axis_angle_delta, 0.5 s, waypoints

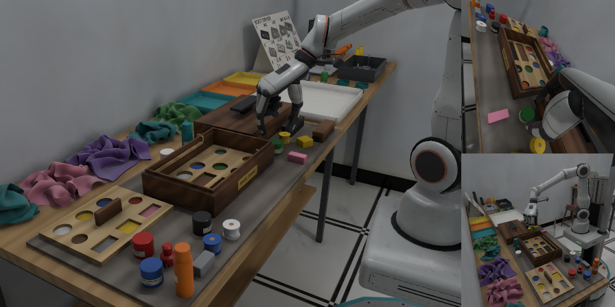R 491 -129 89, 0 0 -100, 76 65 0, 35, tips 21 27 177, 22 105 178, 9 62 105, -14 57 94, -30 55 85. Camera 150 904 536, 38 -81 -44, -90 -43 1

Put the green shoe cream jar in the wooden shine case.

position: 0.0 -0.1 -4.0; gripper: 3.5; thumb: 0.0 0.0 0.0; index: 0.0 -0.1 0.0; middle: 0.0 0.0 0.0; ring: 0.0 0.0 0.0; little: 0.0 0.0 0.0
